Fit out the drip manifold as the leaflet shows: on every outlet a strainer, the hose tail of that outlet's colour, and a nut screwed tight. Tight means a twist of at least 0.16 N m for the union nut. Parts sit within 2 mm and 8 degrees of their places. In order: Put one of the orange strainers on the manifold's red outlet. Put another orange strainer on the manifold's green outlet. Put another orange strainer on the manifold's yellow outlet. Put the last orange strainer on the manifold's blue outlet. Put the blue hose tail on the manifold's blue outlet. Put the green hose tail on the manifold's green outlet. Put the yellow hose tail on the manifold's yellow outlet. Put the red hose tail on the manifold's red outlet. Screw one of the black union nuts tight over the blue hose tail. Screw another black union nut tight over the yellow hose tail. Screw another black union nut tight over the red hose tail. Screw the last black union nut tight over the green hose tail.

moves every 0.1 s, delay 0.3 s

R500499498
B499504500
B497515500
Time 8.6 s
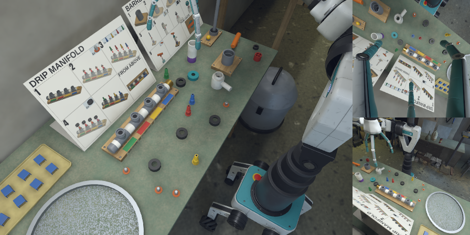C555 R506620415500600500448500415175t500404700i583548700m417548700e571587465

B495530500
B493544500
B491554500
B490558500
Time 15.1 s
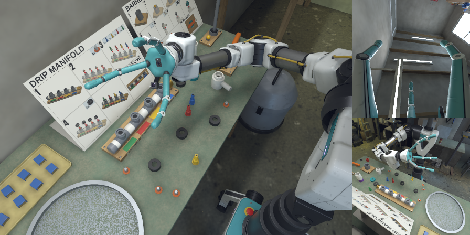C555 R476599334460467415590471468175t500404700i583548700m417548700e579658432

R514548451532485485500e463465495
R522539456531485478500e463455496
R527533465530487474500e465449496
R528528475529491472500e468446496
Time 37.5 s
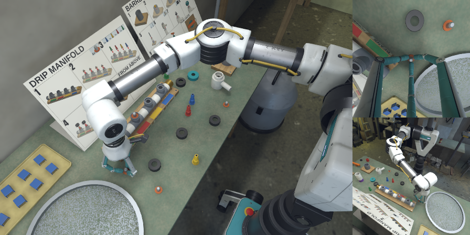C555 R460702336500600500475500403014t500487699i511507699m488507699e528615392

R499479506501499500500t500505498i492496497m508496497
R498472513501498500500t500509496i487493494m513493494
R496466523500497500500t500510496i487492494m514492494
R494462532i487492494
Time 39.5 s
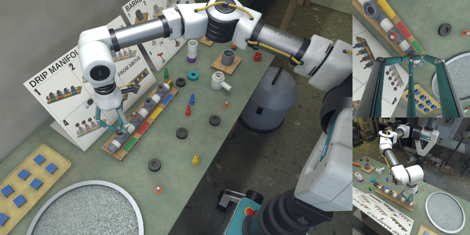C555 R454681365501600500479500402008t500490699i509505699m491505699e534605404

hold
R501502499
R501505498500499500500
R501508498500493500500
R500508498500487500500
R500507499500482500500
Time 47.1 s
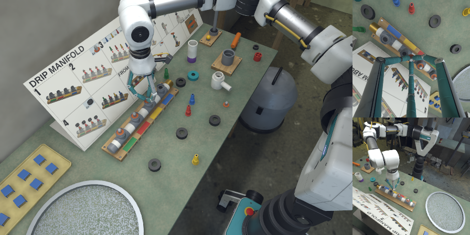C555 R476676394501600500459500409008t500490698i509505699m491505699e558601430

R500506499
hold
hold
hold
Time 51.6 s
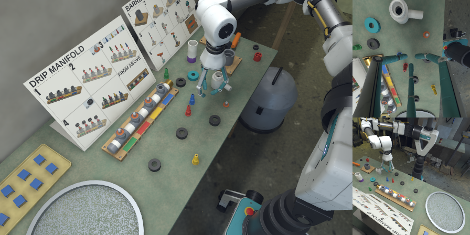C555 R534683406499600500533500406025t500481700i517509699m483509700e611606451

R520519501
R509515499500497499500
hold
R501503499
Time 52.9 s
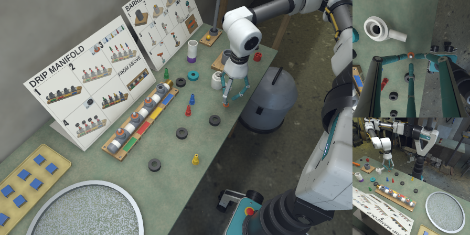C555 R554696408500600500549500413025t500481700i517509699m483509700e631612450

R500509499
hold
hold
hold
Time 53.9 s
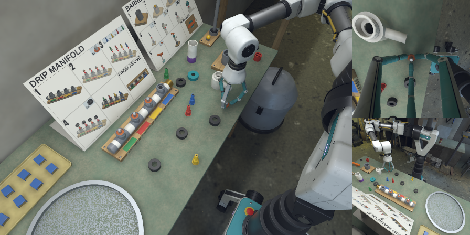C555 R553702408500600500549500413025t500481700i516509699m484509700e629615450

R500498498501505500500t500506500i495497500m506497500
R499492498500507500500t500504498i494497497m506497497
R497485499500511500500t500508496i489494494m511494494
R487477501500516500500t500511495i484491492m515491492e493490501
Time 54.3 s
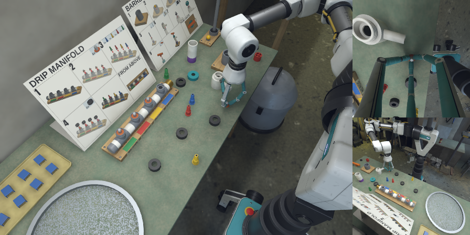C555 R553702408500600500545500410010t500490700i511506701m490505700e630615450

R475471502500520500500
R459468503500522500500i485492494
R447466505500523500500
R439468506500523500500
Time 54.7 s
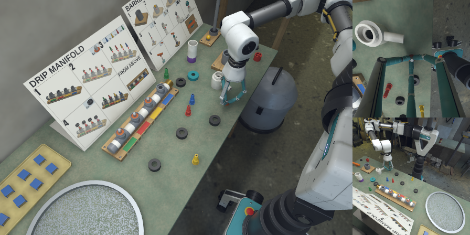C555 R552698408500600500534500406008t500491699i510506699m491505699e629613450

R435470506501524500500
R433473506501524500500e445486494
R432475506501524501500e444485490
R431477507500523501500
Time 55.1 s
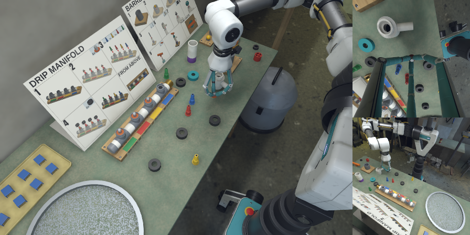C555 R539689410500600500512500401007t500491699i510506699m491505699e614609451

R432480507500523501500
R435485507500523501500
R440490506501523501500
R451498504501521501500
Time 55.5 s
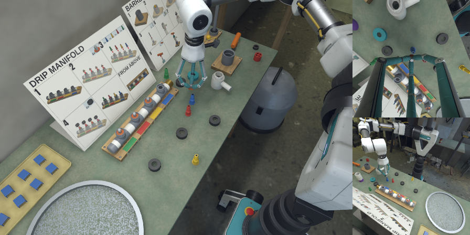C555 R513680413501600500481500402007t500491699i510506699m491505699e594604448

R462506503501517501500
R477511502501511501500
R489513501
R497510499
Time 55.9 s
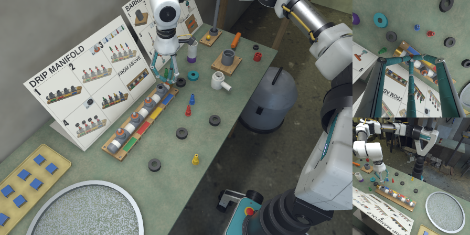C555 R493676415501600499456500410007t500491699i510506699m491505699e577602442

R500506499
R501503498
hold
hold
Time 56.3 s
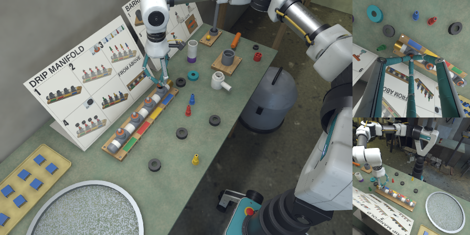C555 R487680416501600500447500415007t500491699i510506699m491505699e572604440

hold
R501501500
R501504502500499500500m515493494
R501507502500493500500
R501507501500487500500
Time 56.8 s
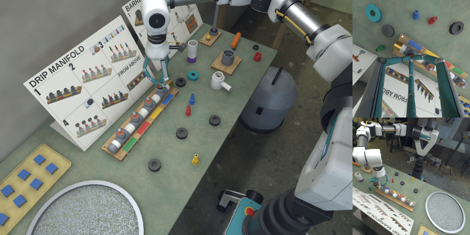C555 R487681416500600500447500415007t500491699i510506699m491505699e572605440

R500506499500482500500
R500505498500481500500
R500503498500486500500
hold
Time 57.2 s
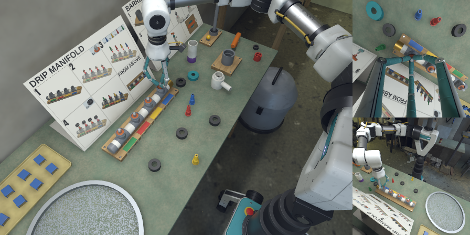C555 R487683417500600500451500413007t500491699i510506699m491505699e573606440

hold
hold
hold
R500499499500498500500t500505498i492496497m507496497
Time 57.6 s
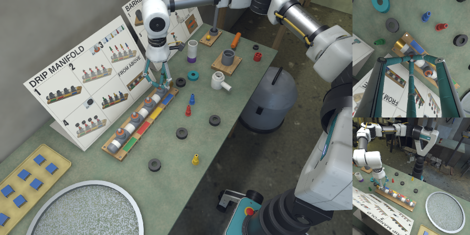C555 R487685417500600500468500405007t500491699i510506699m491505699e573607440

R500499499500497500500t500500501i500500501m500500501
R500499499500496500500t500499500i501500500m499500500
R501498498500496500500t500498500i501501500m499501500
R501493498501498500500t500498499i502501499m499501499
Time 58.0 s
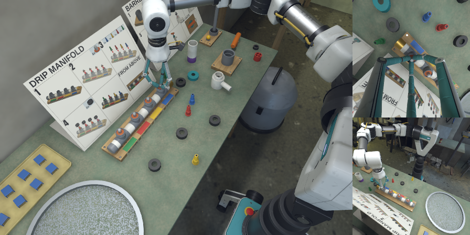C555 R487685417500600500470500405008t500491699i510506699m491506699e573607440

R503486498501501500500t500497500i502501500m498502500
R513480497500505500500t500492500i507504500m494504500e510489504
R526478494500507500500i505502500m494503500
R544484492500507500500t500495500
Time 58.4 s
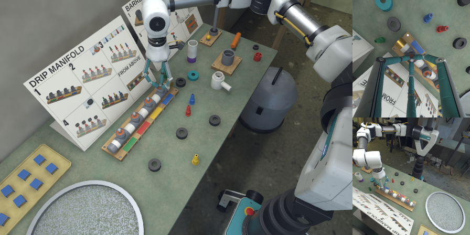C555 R487684417500600500473500404013t500489699i512507699m489507699e573607440

R557492489500507500500
R562502489500508500500
R559509489500508500500
R548515490500507499500
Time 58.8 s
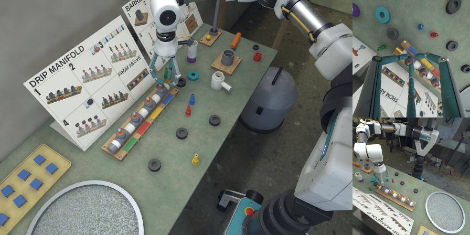C555 R496678415500600500467500406026t500481699i518510699m483510700e579603443

R536518492499505499500
R521517494499503499500
R510514497
R503509498
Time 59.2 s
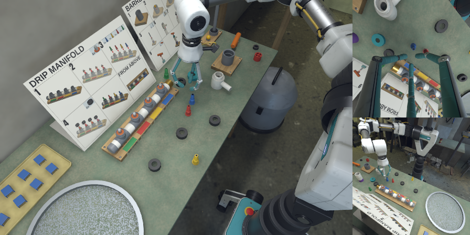C555 R515682412499600501459500409027t500480699i518510699m483510700e595604448

hold
hold
hold
R501503498
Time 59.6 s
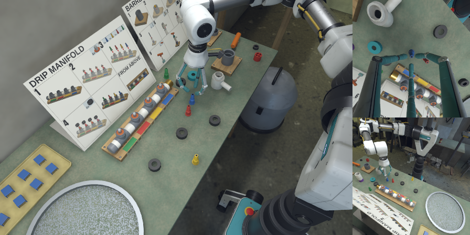C555 R519687412500600500457500410027t500480699i518510699m483510700e599607449

R501509497
R501515497
R500517497e499505500
R500516498
R500514499
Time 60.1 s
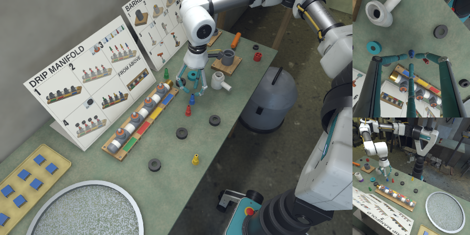C555 R519687411500600500457500410027t500480699i518510699m483510700e599608449

R501511499
R501507499
hold
hold
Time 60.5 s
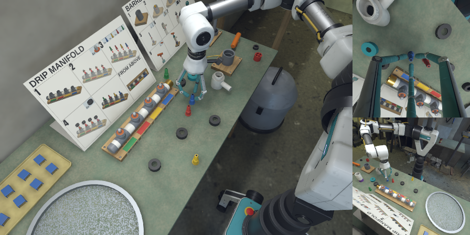C555 R519694411500600500457500410027t500480699i518510699m483510700e598609449

hold
R500499499500502500500t500502500i497499500m502498500
R500499499500503500500t500504500i495498500m504497500
R500499499500504500500t500504500m504498500
R500499498500504500500t500504500i496498500m505498500
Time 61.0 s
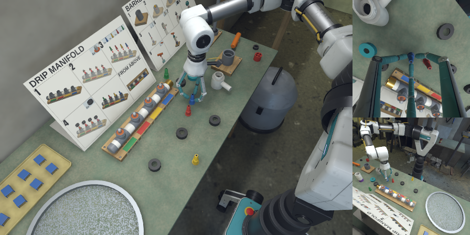C555 R519696411500600500457500410027t500480699i518510699m483510700e598610449

R500499498501505500500t500504500i496497500m504498500
R500498498501504500500t500504500i496497500m504497500
R500493499t500504500i496497500m504497500
R499486499500500500500t500501500i498499500m501499500
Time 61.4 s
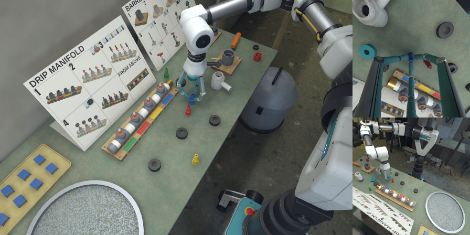C555 R519696411500600500453500412016t500485699i513507699m488507700e598610449

R493477500t500504498i493496497m507497497
R485470501500498500500t500509496i488493494m512494494
R473463503500498500500t500511496i486492494m514492494
R464460505500497500500i486492494
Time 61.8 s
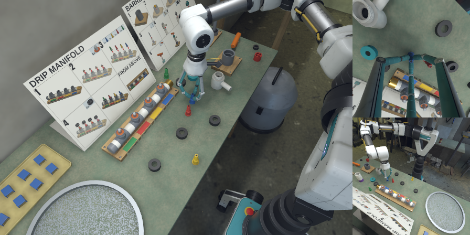C555 R519694411500600500450500413011t500488700i510506700m490506700e598609449

R456458505500497500500
R454460506e463481486
R453464506501498500500
R455469506501497500500
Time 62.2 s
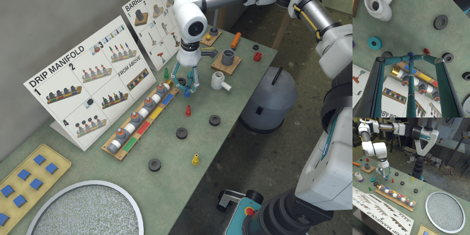C555 R511683412500600500452500412008t500489699i509505699m491505699e592605448

R461480505
R468491503500498501500
R480501502
R491505501
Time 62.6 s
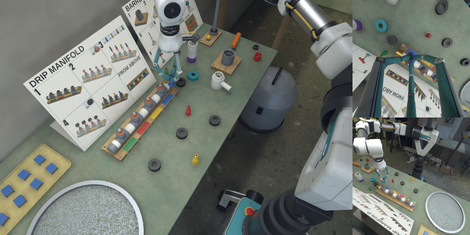C555 R497673415501600500455500411008t500489699i509505699m491505699e580600442

R497504500
R500502499
hold
hold
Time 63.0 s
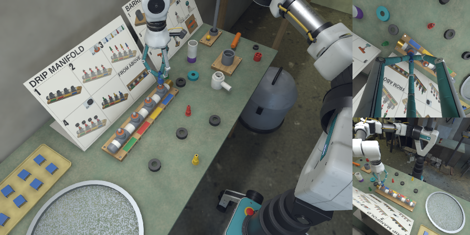C555 R487670416501600500457500410008t500489699i509505699m491505699e573599439

hold
R501503498
R501508498
R501511498
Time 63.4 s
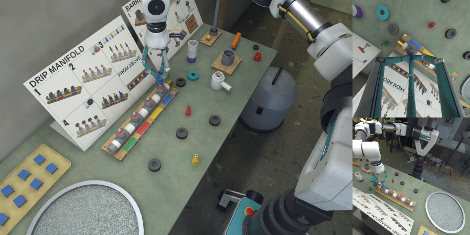C555 R487671416500600500457500410008t500489699i509505699m491505699e573600439

R501512498500499500500
R501511498500493500500
R501509499500487500500
R500507499500482500500
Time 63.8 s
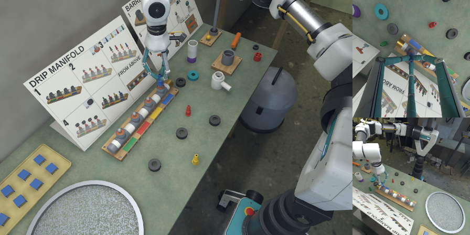C555 R487673416500600500457500410008t500489699i509505699m491505699e573601440

R500505499500481500500
R500503498500486500500
hold
hold
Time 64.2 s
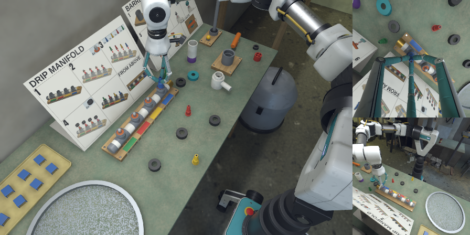C555 R487677416500600500470500404008t500489699i509505699m491505699e573603440

hold
hold
R501499499501498500500t500505498i493495497m506496497
R501499499501497500500t500501500i500500501m500500501
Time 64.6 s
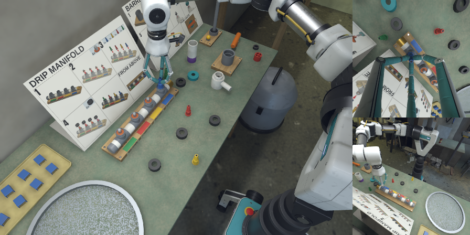C555 R487678416500600500479500402008t500489699i509505699m491505699e573604440

R500499499500496500500t500499500i501501500m499501500
R500498498500496500500t500498500i501501500m499501500
R500494498500498500500i502501499m499501499
R501486499500501500500t500497500i502501500m498501500
